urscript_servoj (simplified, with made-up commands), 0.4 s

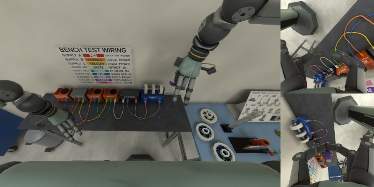R joints 138 45 -114 121 -72 38 -5, 430 -164 383, -4 18 -98, -99 11 6, 0, tips 0 -11 128, 23 97 134, 0 6 130, -23 96 135. L joints 114 94 -119 129 -79 2 -20, 346 395 160, 5 -18 -98, 82 57 -6, 16, tips 0 17 129, 23 -102 129, 0 -16 130, -23 -101 131. Torso joints 842. Base. Head 0 51. Camera 130 2 703, 63 0 -78, 0 -100 0
right: servoj([2.4025, 0.7812, -1.9816, 2.1165, -1.2514, 0.6710, -0.0859])
right: rq_move(255)
right: set_thumb([0.000, -0.011, 0.128])
right: set_index([0.023, 0.097, 0.134])
right: set_middle([0.000, 0.006, 0.130])
right: set_ring([-0.023, 0.096, 0.135])
left: servoj([1.9875, 1.6370, -2.0767, 2.2527, -1.3716, 0.0357, -0.3460])
left: rq_move(223)
left: set_thumb([0.000, 0.017, 0.129])
left: set_index([0.023, -0.102, 0.129])
left: set_middle([0.000, -0.016, 0.130])
left: set_ring([-0.023, -0.101, 0.131])
set_torso([0.842])
set_base([0.000, 0.000, 0.0000])
set_head([0.0018, 0.8902])

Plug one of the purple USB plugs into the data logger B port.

right: servoj([2.3672, 0.7885, -1.9802, 2.1503, -1.2272, 0.6266, -0.0560])
right: set_thumb([0.000, -0.009, 0.127])
right: set_index([0.023, 0.101, 0.130])
right: set_middle([0.000, 0.002, 0.128])
right: set_ring([-0.023, 0.100, 0.131])
left: servoj([1.9873, 1.6360, -2.0769, 2.2523, -1.3713, 0.0358, -0.3455])
left: rq_move(224)
left: set_middle([0.000, -0.017, 0.130])
left: set_ring([-0.023, -0.103, 0.129])
set_base([0.000, 0.000, -0.0001])
set_head([0.0029, 0.8878])
